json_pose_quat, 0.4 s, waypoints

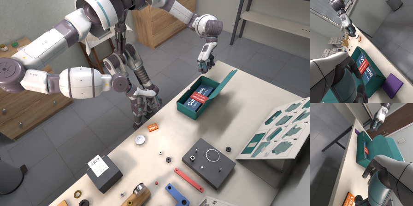R 474 -302 93, 38 -20 -90, 47 88 0, 37, tips 23 19 142, 23 98 144, 9 54 93. L 579 128 119, 42 -3 -91, 8 100 0, 10, tips 24 -36 132, 26 -78 134, 9 -55 92. Base. Camera 946 -709 907, -47 44 -77, 76 64 -10
{"right": {"position": [0.474, -0.302, 0.093], "rotation": [0.211, 0.235, 0.947, -0.053], "gripper": 0.037, "thumb": [0.023, 0.019, 0.142], "index": [0.023, 0.098, 0.144], "middle": [0.009, 0.054, 0.093]}, "left": {"position": [0.579, 0.128, 0.119], "rotation": [0.215, 0.038, 0.976, -0.006], "gripper": 0.010, "thumb": [0.024, -0.036, 0.132], "index": [0.026, -0.078, 0.134], "middle": [0.009, -0.055, 0.092]}, "base": [0.000, 0.000, 0.000]}

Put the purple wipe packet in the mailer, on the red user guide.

{"right": {"position": [0.476, -0.303, 0.092], "rotation": [0.210, 0.237, 0.947, -0.054], "thumb": [0.022, 0.019, 0.142]}, "left": {"position": [0.536, 0.131, 0.109], "rotation": [0.242, -0.004, 0.970, 0.005], "gripper": 0.015, "thumb": [0.024, -0.033, 0.133], "index": [0.025, -0.082, 0.135], "middle": [0.009, -0.054, 0.093]}, "base": [0.000, 0.000, -0.001]}
